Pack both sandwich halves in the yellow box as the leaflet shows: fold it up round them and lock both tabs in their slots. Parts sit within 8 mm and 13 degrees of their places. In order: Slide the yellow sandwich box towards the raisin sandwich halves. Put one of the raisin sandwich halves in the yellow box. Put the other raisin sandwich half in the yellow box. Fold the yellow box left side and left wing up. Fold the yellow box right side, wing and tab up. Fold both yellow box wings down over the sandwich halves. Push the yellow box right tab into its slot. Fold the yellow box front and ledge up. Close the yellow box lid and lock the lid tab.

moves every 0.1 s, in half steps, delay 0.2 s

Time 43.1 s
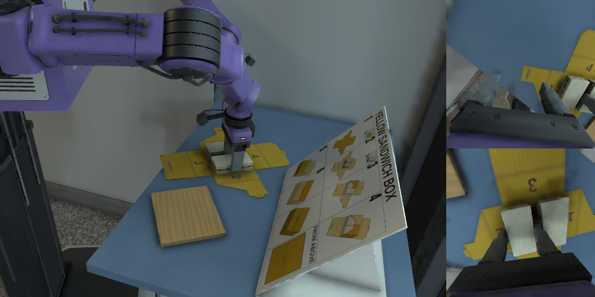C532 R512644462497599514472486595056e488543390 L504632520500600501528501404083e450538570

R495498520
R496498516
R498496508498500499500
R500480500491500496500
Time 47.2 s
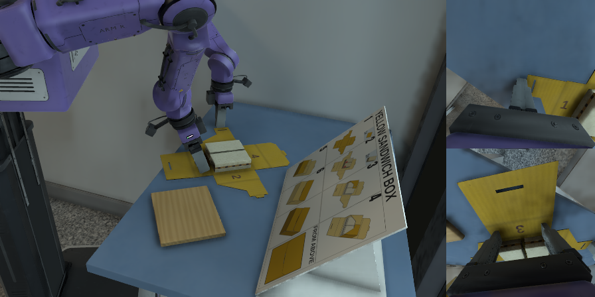C532 R491648467533594510471500596084e485531410 L503649521500600501529501404000e454546568

L503490499
L501490507
L496496516
L496506518
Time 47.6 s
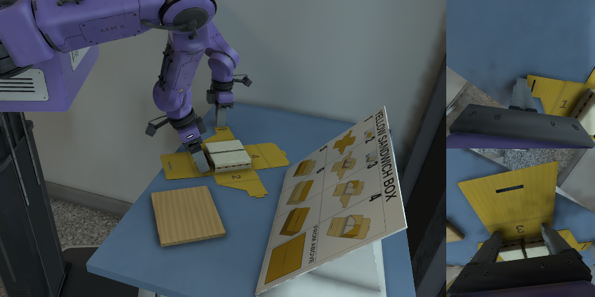C532 R491648467533594510472500596084e485531410 L503648521500600501529501404000e454546568

L498514513
L502514496
L508510484
L507504481
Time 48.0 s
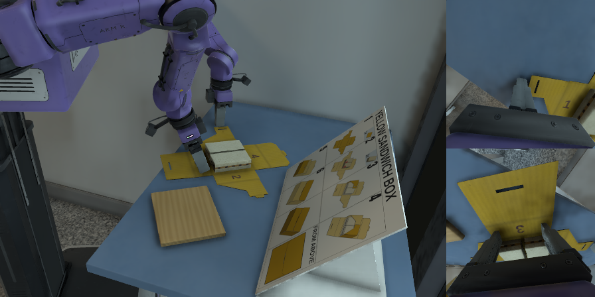C532 R491648467533594510472500596084e485531410 L503649523500600501529501404000e453546569

hold
L504496491
L503488495
L504474493
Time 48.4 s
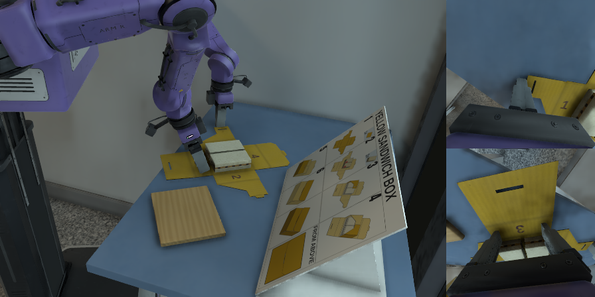C532 R491648467533594510472500596084e485531410 L503649521500600501529501404000e454546568

L504462491
L507452486
L508446479
L510444471
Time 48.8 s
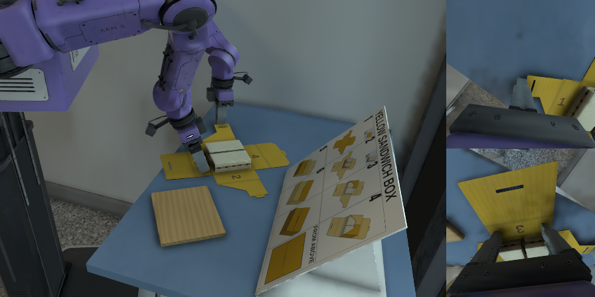C532 R491648467533594510472500596084e485531410 L504646520500600501529501404000e454545568

L511446465
L513454460496500498500
L514462458492500498500
L515472452480500495500
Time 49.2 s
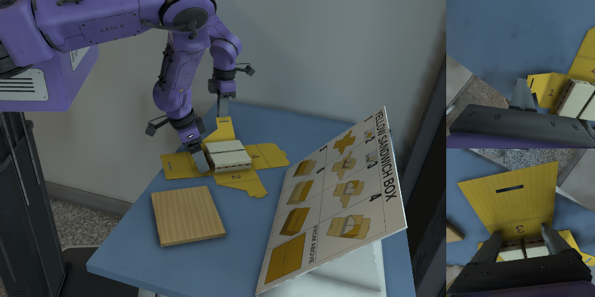C532 R491648467533594510472500596084e485531410 L505637516500600501529501404000e454541568

L518484446467500490500
L521498441455498487500
L522514439450498484500
L518542446457498487500
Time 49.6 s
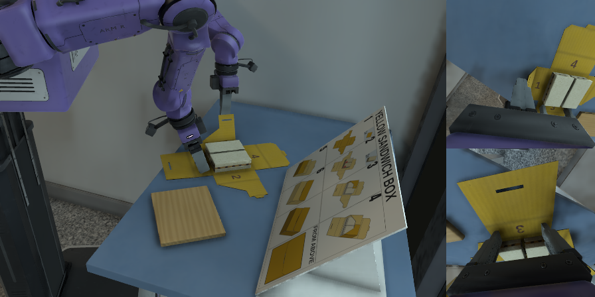C532 R491648467533594510472500596084e485531410 L507633509503600491529491405000e454540567

L516564459469500491500
L510570471480500495500
L508558479
L506540483
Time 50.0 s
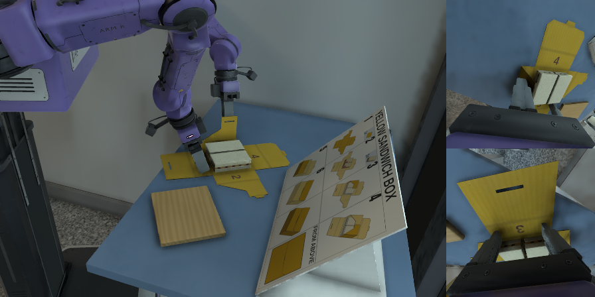C532 R491648467533594510472500596084e485531410 L509637502509596472528470409000e451547570

L505526485
hold
hold
hold
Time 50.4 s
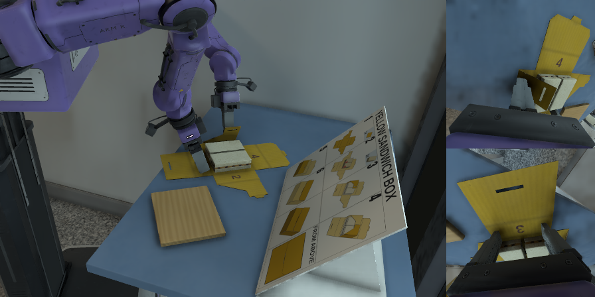C532 R491648467533594510472500596084e485531410 L510645498510594467527466410000e453552568

hold
hold
L498502513510500503500
L495502524520500505500
L494508530531500509500
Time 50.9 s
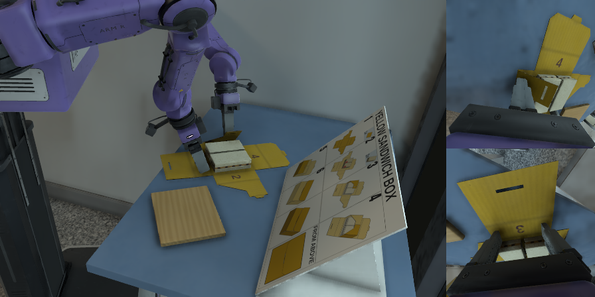C532 R491648467533594510472500596084e485531410 L510645498510594467527466410000e453552568

L494518530538500513500
L496526521543500513500
L499528511541500512500
L504520497531500509500
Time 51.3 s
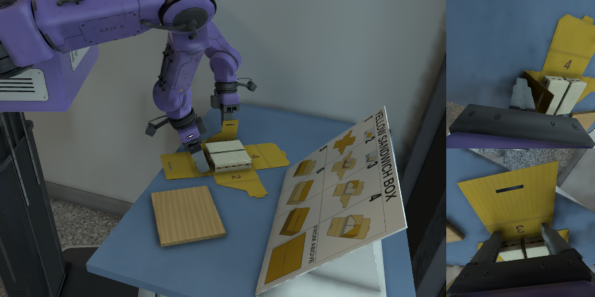C532 R491648467533594510472500596084e485531410 L509646501507598479528478407000e456550565

L506510487
L507502486
L505496489500500500500
L504492491490500497500
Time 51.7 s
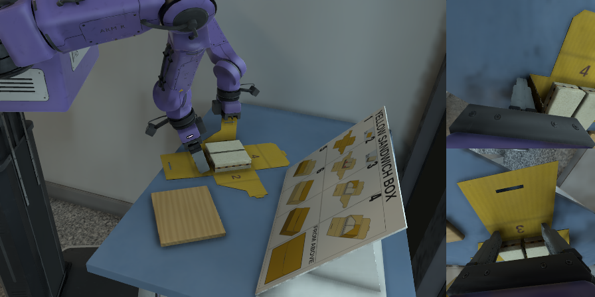C532 R491648467533594510472500596084e485531410 L509649502501600497529497404000e463548557

L504484493482500496500
L505480489475500492500
L506476487471500490500
L507476486467500490500
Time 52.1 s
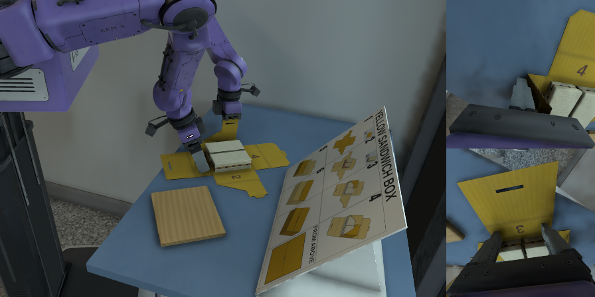C532 R491648467533594510472500596084e485531410 L509649501501600497529496404000e463548558

L507474481467500490500
L508476479469500491500
L508480475471500490500
L509486473479500494500
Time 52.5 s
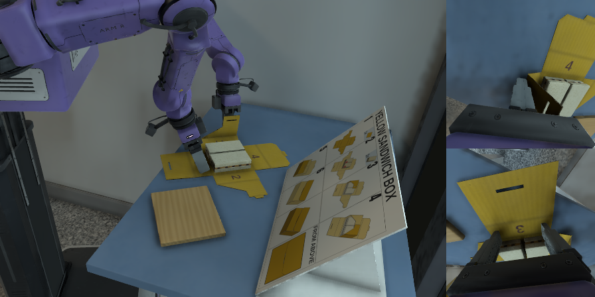C532 R491648467533594510472500596084e485531410 L510645500506598480529479406000e457549564

L510494471488500496500
L513498466502500501500
L514502462512500504500
L512502468
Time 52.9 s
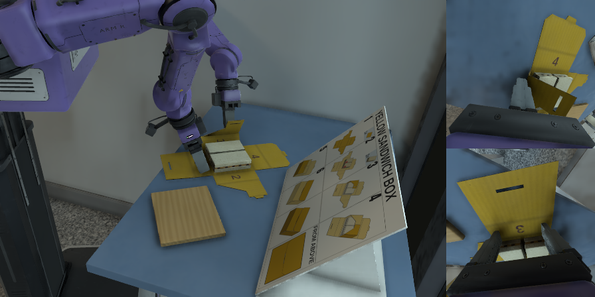C532 R491648467533594510472500596084e485531410 L511642496510594469527467410000e454551567

L506500487
L492492534
L478484576496500498500
L478484579
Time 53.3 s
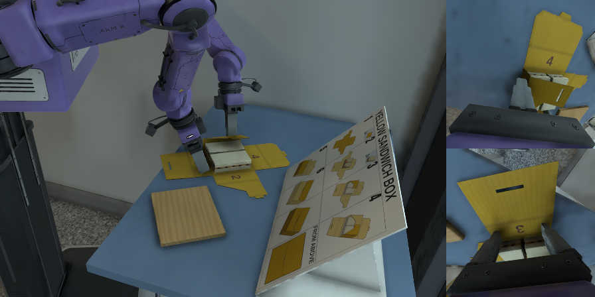C532 R491648467533594510472500596084e485531410 L512642492508596473528472408000e459550562

L484490555
hold
hold
hold
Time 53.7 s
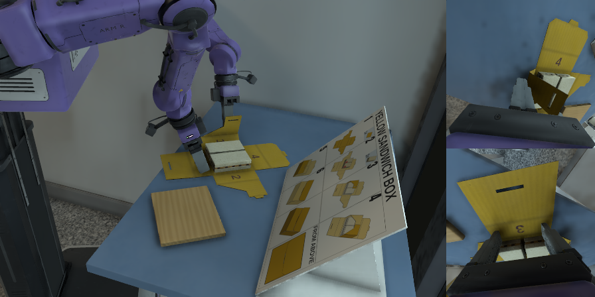C532 R491648467533594510472500596084e485531410 L509640501510596472528470409000e452548569

hold
hold
hold
L504502502
hold
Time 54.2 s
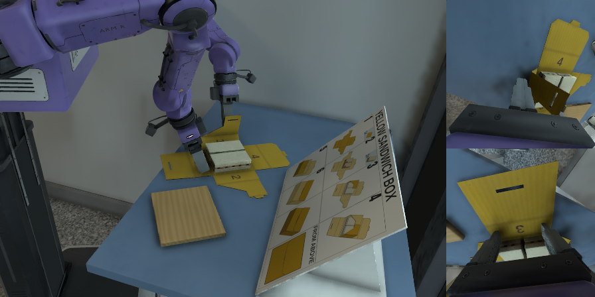C532 R491648467533594510472500596084e485531410 L509640502509596472528470409000e451548570

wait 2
R500494500500498500460 L488496510503500499540
R503474499499500502460 L470488519509498496540
R512448495498500504460 L443480529515498492540
R526424488499502506500e494446459 L418474526522496487540
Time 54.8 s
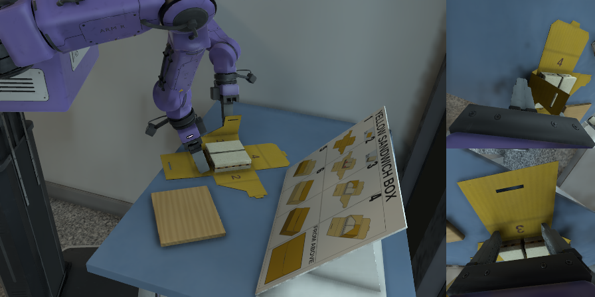C532 R491648467533594510472500596084e485531410 L509640502509596472528470409000e451548570

R554428473496502513500e499454435 L396478506523496485540
R582444456494502521460e506478416 L389486480524496483519
R603468437492500525460e511502407 L393496455524496483500
R610486419493500528464e514524402 L404502436524496483500
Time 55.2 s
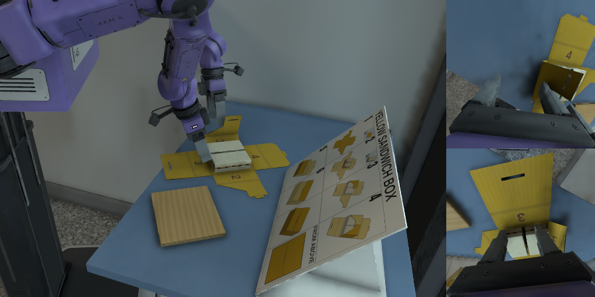C532 R494639465531595509472500596044e484524405 L499637506515597481528478407080e445544575

R605502403494500526500e512536401 L435504416523496485500
R599510388495500524500e508542403 L467504401521498486500
R593516381494500521500e504546412 L502504385520498487500
R591520380494498521500e499546421 L524504376519500489500
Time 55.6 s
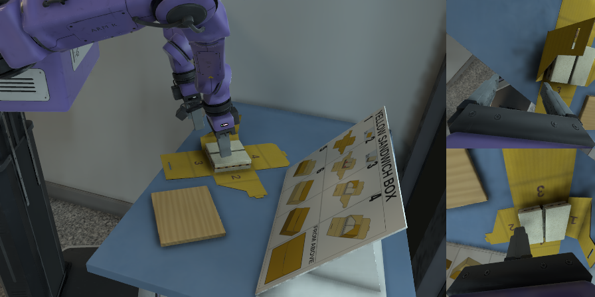C532 R509635455518598505473500596000e485525391 L484636499524597494528487405088e448543572

R584526386495498520500e500554437 L533508371518500491500
R575534399496498518500 L535510377515500492500
R556550425496500513500 L531526399513500493500
R535560453 L527540424
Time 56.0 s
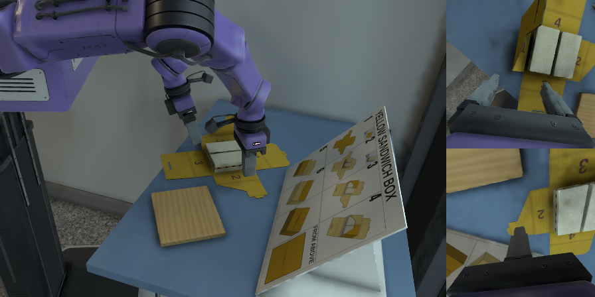C532 R523638437506600502472500596000e486532378 L485637481530595504528496404088e466544552

R515560479 L522556457504500496500
R505548494 L516560481
R503530499 L511552496
L504540500
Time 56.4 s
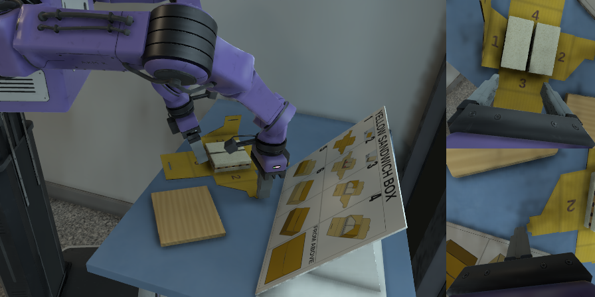C532 R530645428500600501472499596000e487541376 L489641468532594510528500404088e474549535

R500506500 L504522502
hold
hold
hold
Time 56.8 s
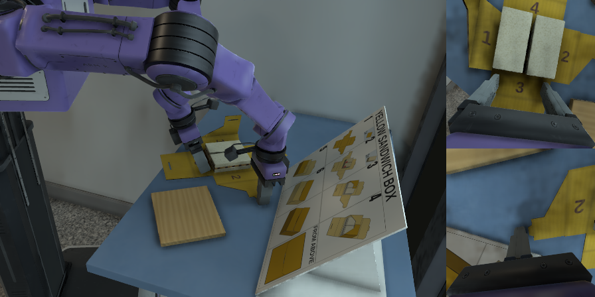C532 R531649427500600500472500596000e487543378 L491648467534594510528500404087e474553533

hold
R497502510
R494504517
R493504519
hold
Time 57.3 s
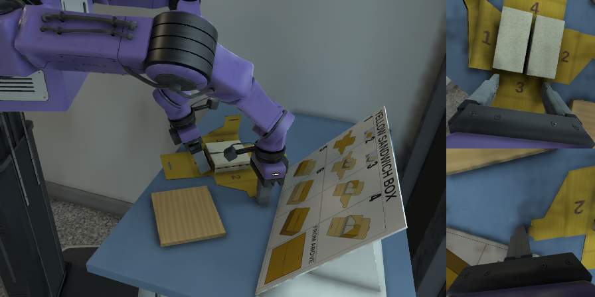C532 R530649427500600500472500596000e487543378 L491648467534594510528500404087e474553533

R496500507
R497496505
R497492505e500500496
R498490504
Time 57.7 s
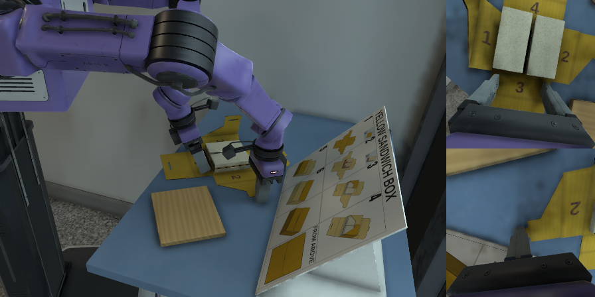C532 R530649429501600500472501596000e487542379 L491648467534594510528500404087e474553533

R500492496
R503496486
R504506484
R506512487497500501500
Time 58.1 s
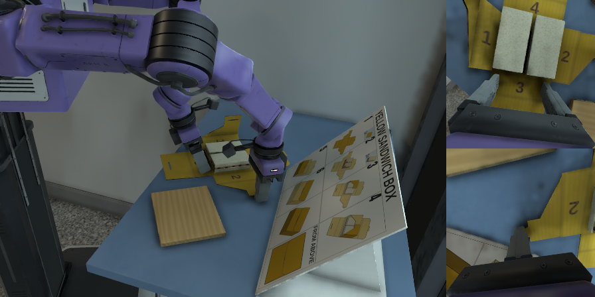C532 R530648429501600499472501596000e487542378 L491648467534594510528500404087e474553533

R504512496484500496500
R503506504469500491500
R502500505457500487500e509482585
R501498507449500486500
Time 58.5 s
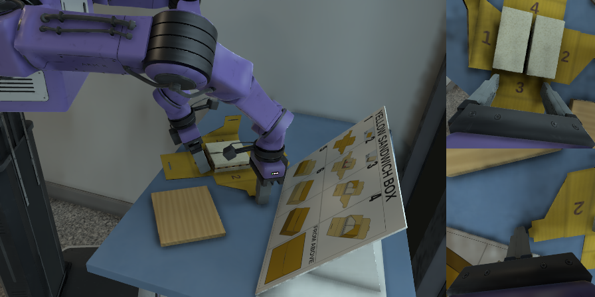C532 R530649427501600498472502596000e487542378 L491648467534594510528500404087e474553533

R500498509449500486500
R498496513453500487500
R498498513467500490500
R498498513
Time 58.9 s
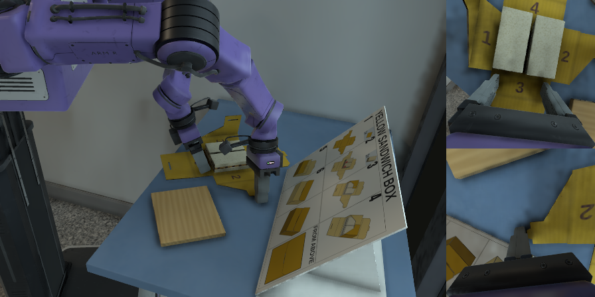C532 R530649428506597478473523594000e488540392 L491648467534594510528500404087e474553533

R499496511
R499492511
R499490511
R498490513
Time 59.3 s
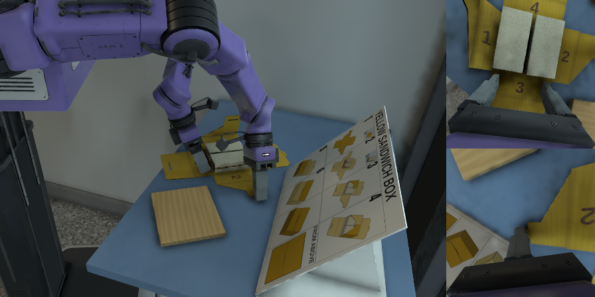C532 R529648429511591461475541588000e488540402 L491648467534594510528500404087e474553533

R498494513
R498496513e501504498
R498498513500500500500e499502502
R499500511502500501500
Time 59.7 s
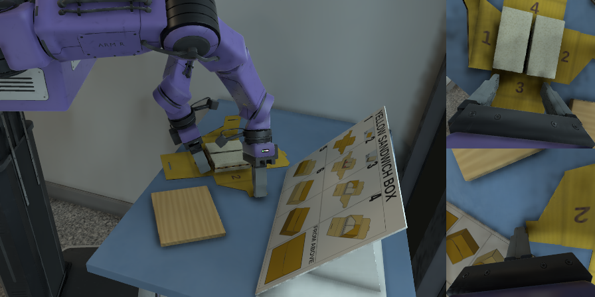C532 R529647430511591461475541588000e488539402 L491648467534594510528500404087e474553533

R502498501512500504500
R504496491525500508500
R508498479538500510500
R508506475543500513500
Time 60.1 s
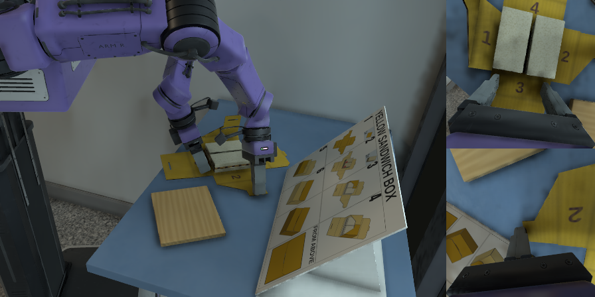C532 R528646432511592462475540588000e488540402 L491648467534594510528500404087e474553533

R508518479545500513500
R504528487543500513500e496532406
R503526495533500510500
hold
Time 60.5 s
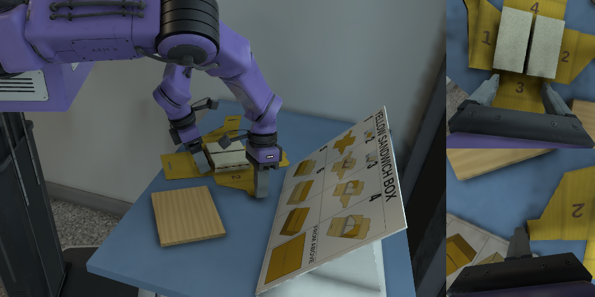C532 R529646430507597478473523594000e488538389 L491648467534594510528500404087e474553533

hold
hold
hold
hold
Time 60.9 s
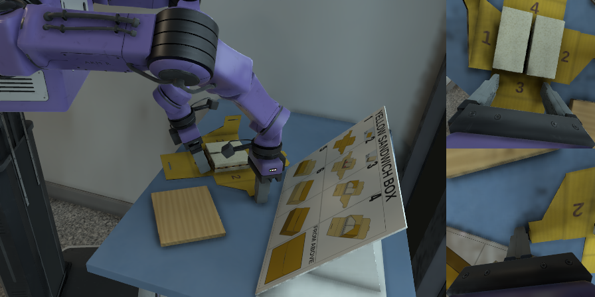C532 R529649429502600495472505596000e487542380 L491648467534594510528500404087e474553533

R500504513
R499504524
R499504529
R501502521
R500496513
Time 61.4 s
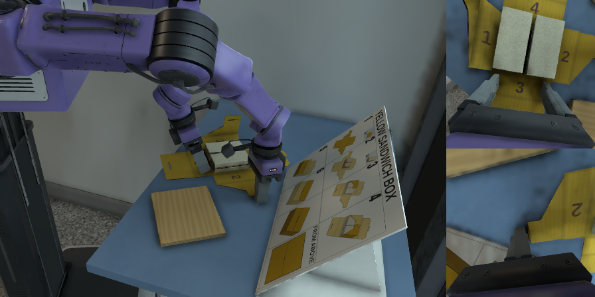C532 R529649429502600495472505596000e488543381 L491648467534594510528500404087e474553533

R500490509
R500480509
R499470511
R497462514
